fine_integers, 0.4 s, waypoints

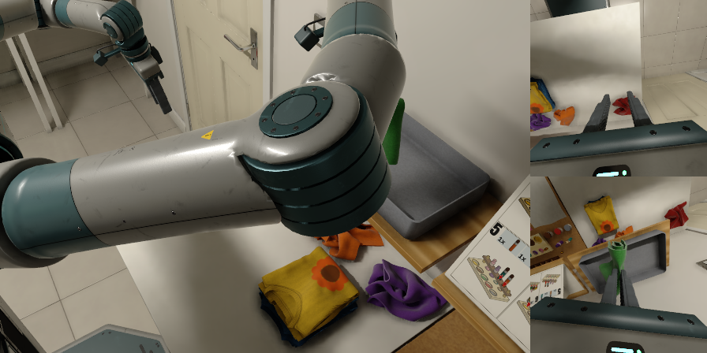R 680 -266 611, 31 5 -95, 43 88 19, 8. L 484 273 343, 21 0 -98, 0 100 0, 40. Base. Camera 176 -716 1115, 37 58 -73, 84 -54 0
68024,-26624,61091,6696,27628,1759,756,48430,27272,34304,19,29325,-59,4041,0,0,0

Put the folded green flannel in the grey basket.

72796,-29439,59767,12207,24010,3266,459,48431,27259,34314,18,29333,-58,4041,-19,16,4
